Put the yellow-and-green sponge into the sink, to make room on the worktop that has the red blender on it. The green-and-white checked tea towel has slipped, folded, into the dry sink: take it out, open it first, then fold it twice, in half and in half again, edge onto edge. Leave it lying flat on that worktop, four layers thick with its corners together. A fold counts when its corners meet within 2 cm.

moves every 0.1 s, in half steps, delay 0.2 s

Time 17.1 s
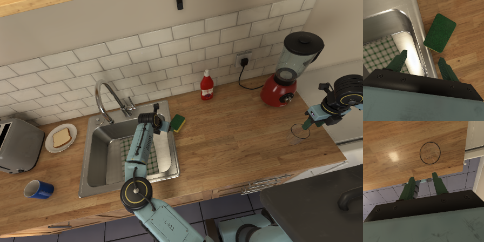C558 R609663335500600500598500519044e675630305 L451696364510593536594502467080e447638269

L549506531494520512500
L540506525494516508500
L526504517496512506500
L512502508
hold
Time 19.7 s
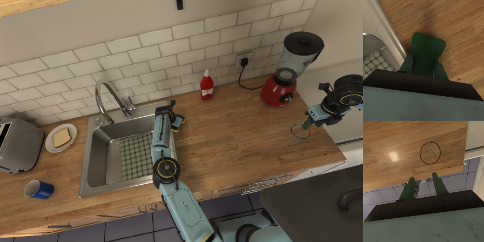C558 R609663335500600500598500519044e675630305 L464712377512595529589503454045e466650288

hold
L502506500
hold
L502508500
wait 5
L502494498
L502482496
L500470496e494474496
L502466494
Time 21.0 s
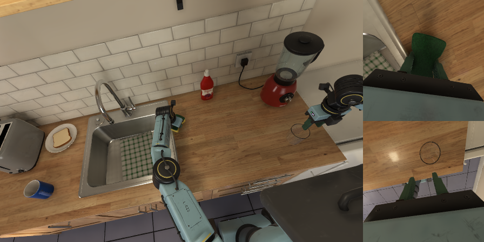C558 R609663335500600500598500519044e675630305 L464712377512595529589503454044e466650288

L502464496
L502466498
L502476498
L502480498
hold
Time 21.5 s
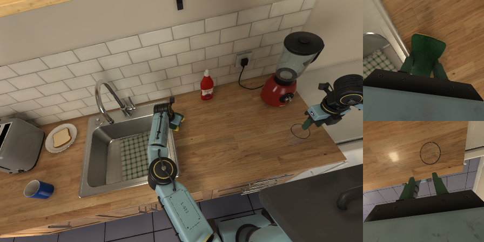C558 R609663335500600500598500519044e675630305 L464706376513595528589502454043e464644286

L504490502
hold
L504494502
L512502502
L520512504
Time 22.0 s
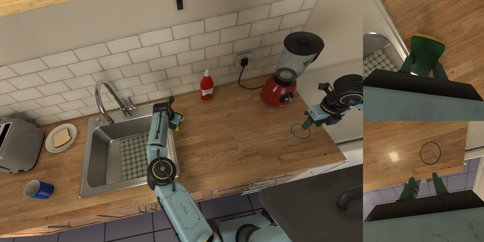C558 R609663335500600500598500519044e675630305 L464704375513595528588502453043e464644286

L526514505
L530512505
L534506505
L538500507
L538496507
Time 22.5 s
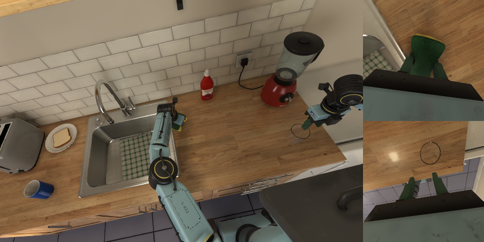C558 R609663335500600500598500519044e675630305 L468707376512595528589502454043e465645287

L532500505
L520504504
hold
hold
hold
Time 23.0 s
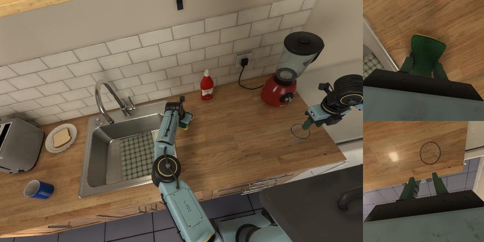C558 R609663335500600500598500519044e675630306 L477707378513595529588502453043e467645288

L498484496
L498468490
L496458488
L496460488e490470490
L498460490
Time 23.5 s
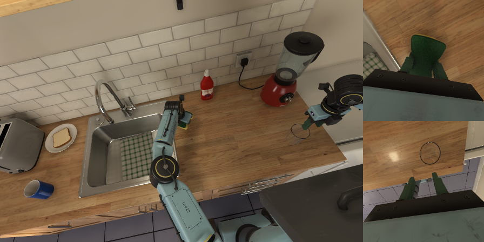C558 R609663335500600500598500519044e675630305 L477703377513595529588502453043e466643287

L500464490
L498478492
hold
L500500500
hold
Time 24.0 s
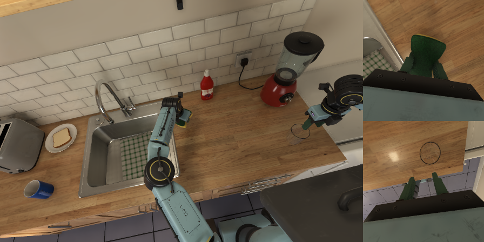C558 R609663335500600500598500519044e675630305 L476694374513595529588502453043e463636284

L498500498
L484502490498494498500
L466504481498488496500
L447504471500480496500
L433504463500474494500
L423504457500470492500e451494451
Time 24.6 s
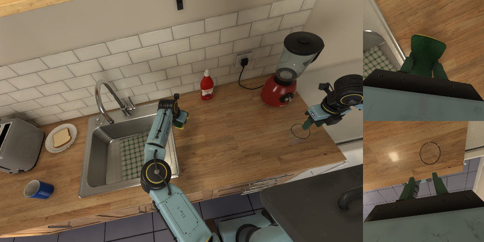C558 R609663335500600500598500519044e675630305 L473695372513595528590500457043e460637282

L419504454498470490500
L417506454498470490500
L421510456498470492500
L429520457500470492500
L437532459500474492500e471508457
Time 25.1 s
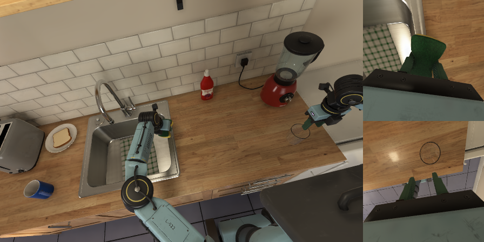C558 R609663335500600500598500519044e675630305 L450696359512594531599492486043e448637269

L449552459498480494500e477514464
L457568461498484496500
L469584467500486496500
L479588474500488496500
L490588484
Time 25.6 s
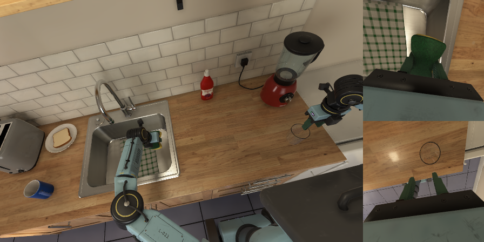C558 R609664335500600500598500519044e675630305 L435710348511594533599486506043e440641259

L496588492
L502586496e508536516
L504582498e512530518
L504568500
L504552500
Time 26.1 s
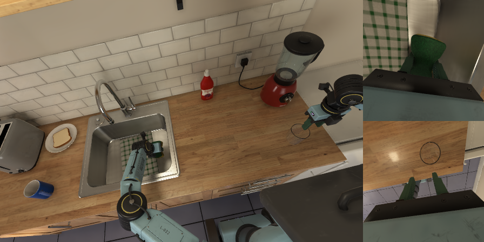C558 R609663335500600500598500519044e675630305 L433733345511594533598485510043e439652259

L504536502
L504528502
L502524502
L502526502
L502524502
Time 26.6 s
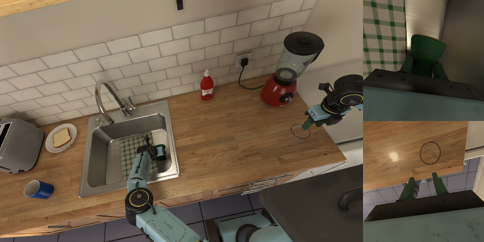C558 R609663335500600500598500519044e675630305 L434745346511594533598485510043e442659263

L504524502
L502514502
hold
hold
hold
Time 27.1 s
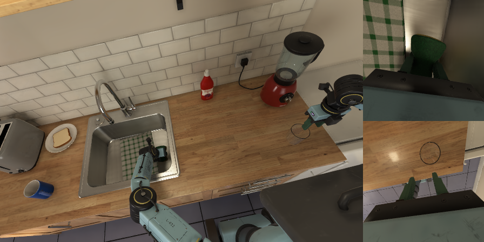C558 R609663335500600500598500519044e675630305 L435751346511594533598485510043e444663265

L500504500
L500510500
L500510500
L500508500
hold
hold
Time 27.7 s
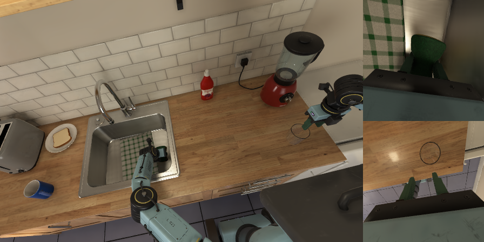C558 R609663335500600500598500519044e675630305 L434752346511594533598485510043e444664265

hold
L500500500500500500533
hold
hold
hold
hold
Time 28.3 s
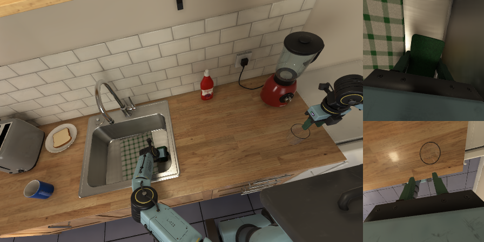C558 R609663335500600500598500519044e675630305 L435753346511594533598485510069e445664265

hold
L500498500
hold
L500496500
L500496500
L500494500
L500492500
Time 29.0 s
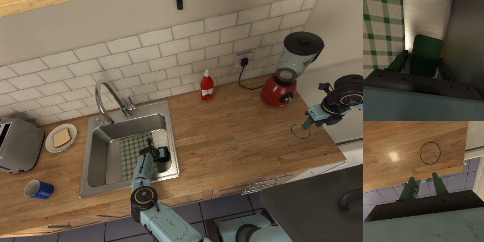C558 R609663335500600500598500519044e675630305 L435752346511594533598485510076e444664265

L498482498
L492468494
L486454492
L482444488e484460478
L478448488500494500500e484464476
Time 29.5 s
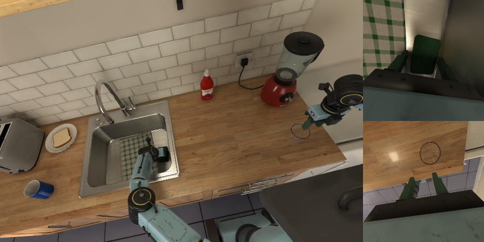C558 R609663335500600500598500519044e675630305 L434749346511594533598485510076e443661263

L478466488500484502500e488472484
L476482488498476502500e492480486
L476486490498472502500e494484488
L474492487496470504500e492498486
L472490491498470504500
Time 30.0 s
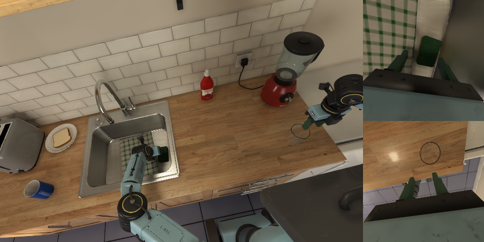C558 R609663335500600500598500519044e675629305 L429737343508594534597486518076e439653258

L470494487498468504500
L472490489498468504500
Re500500502 L472494487498470504500e496498492
L472494487498470504500e496504492
L474496485498470502500
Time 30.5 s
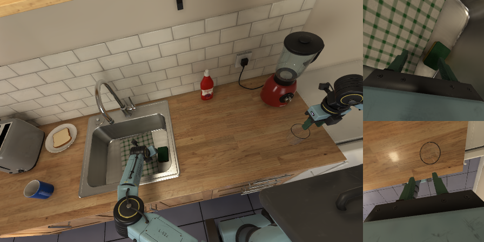C558 R609663335500600500598500519044e675630305 L421735340495594533588488545076e437651255

L474498485498470504500
L476500486498470504500
L478502486498470504500
Re500500500 L480502484498470504500e500508498
L482502486498472502500
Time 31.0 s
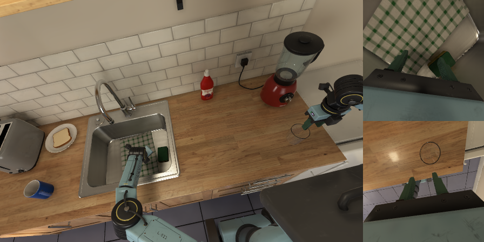C558 R609663335500600500598500519044e675630306 L414734335483595528570492571076e437651254

L484506486498474502500
L486506488498476504500
L486506486498474504500
L486506486498474502500
L486508486498474502500
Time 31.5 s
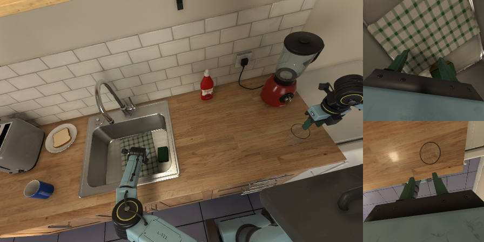C558 R609663335500600500598500519044e675630306 L409735331475595521550494587076e437652254

L488508488498476504500
L488508486498476504500
L488508486498474502500
L490510486498474502500
L490510486498474502500
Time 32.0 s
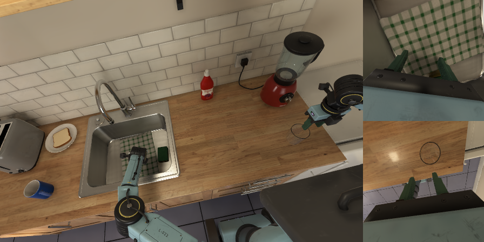C558 R609663335500600500598500519044e675630306 L405737328469594512527497596076e438653255

L488510486498476504500
L490510486498476504500
L490510486498474502500
L492512486498474502500
L490512486498474504500
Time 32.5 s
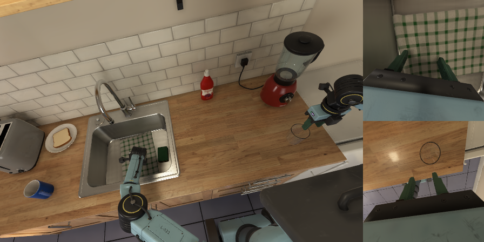C558 R609663335500600500598500519044e675630306 L402739324465594504506498600076e439655258

L490510486500476504500
L492508486500478502500
L492508488498480502500
L496506494498488502500
hold
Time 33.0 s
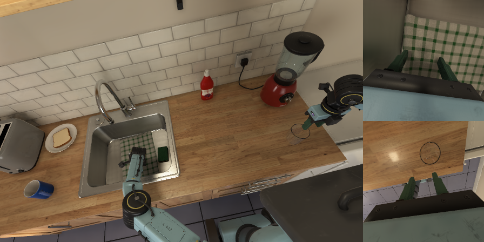C558 R609663335500600500598500519044e675630306 L399743320464593493480499598076e441658261

L500500498500498500500
hold
hold
L502516500
L506530500
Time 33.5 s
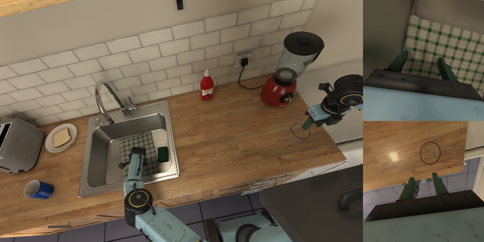C558 R609663335500600500598500519044e675630306 L399743319464593490474500597076e442659262

L508538502
L508536502
L506528502
L504520500
L502516500
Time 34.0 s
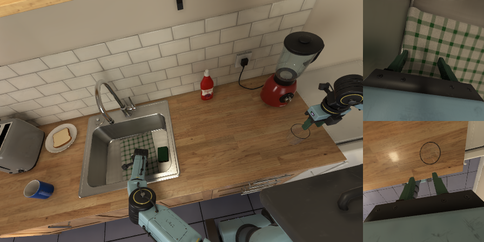C558 R609663335500600500598500519044e675630306 L400750319464593490474500597076e444663264

L500514500
L500514500
L500514500
L500514498
hold
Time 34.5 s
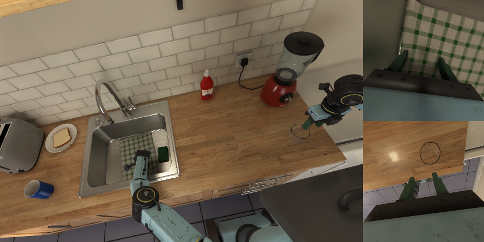C558 R609663335500600500598500519044e675630306 L401755319463593490474500597076e445666265

hold
hold
L500512498500502498490
L500510498500502498490
L500510498500500500490
L500510498500500500490
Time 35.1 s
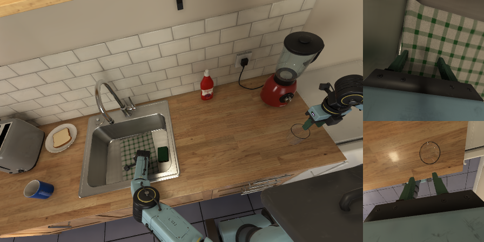C558 R609663335500600500598500519044e675630306 L401755320463593491474500597068e445666265

L500510498500500500490
L500510498500500500490
L500510498500500498490
L500510498500500498490
L500510498500500500490
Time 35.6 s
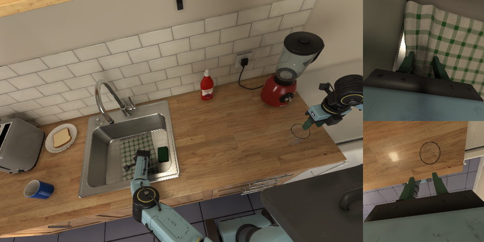C558 R609663335500600500598500519044e675630306 L401755320463593491474500597048e445666265

L500510498500500500490
L500510498500500500490
L500510498500500500490
L500510498500500500490
L500510498500500500490
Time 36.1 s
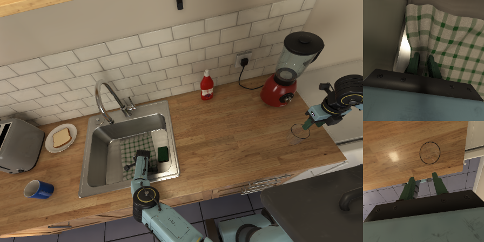C558 R609663335500600500598500519044e675630306 L401755320464593490474500597024e445666265

L500510500500502500492
L498510500500502498493
L498510500500500498493
L500510498500500500493
L500510498502500500493
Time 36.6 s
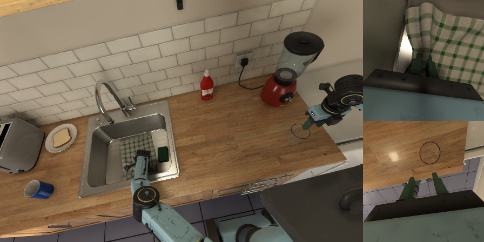C558 R609663335500600500598500519044e675630306 L401755320464593490475500597014e445666265

hold
L500510498500500500494
L500510498500500500494
L500510498500500500494
hold
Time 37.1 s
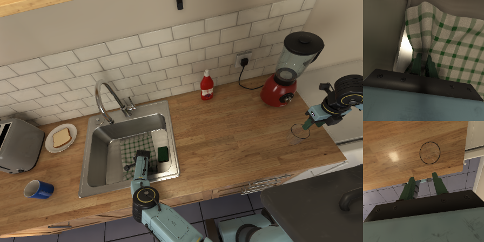C558 R609663335500600500598500519044e675630306 L401755319464593490474500597012e445666265

L500508498
L500492500
L500472500
L500456502500500500495
L502446504500500500495
L504446502e488462492
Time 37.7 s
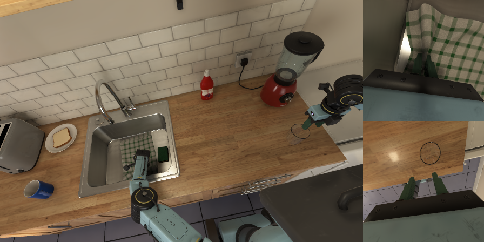C558 R609663335500600500598500519044e675630306 L401752320464593490474500597010e444664264

L504446502e490460488
L504440502500504496500
L506432502500506494490
L506422502500508494500
L508412502502508494500
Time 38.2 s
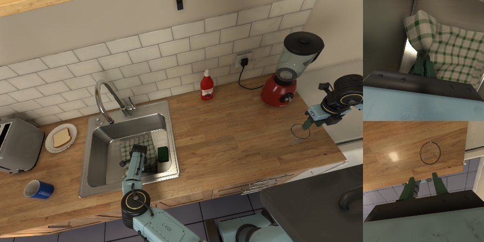C558 R609663335500600500598500519044e675630306 L402737320464593491475500597004e440654260

L510408500502510492500
L510408500500510492500
L512410502500510492500e496462480
L514410502500510492500
L516410500500512494500
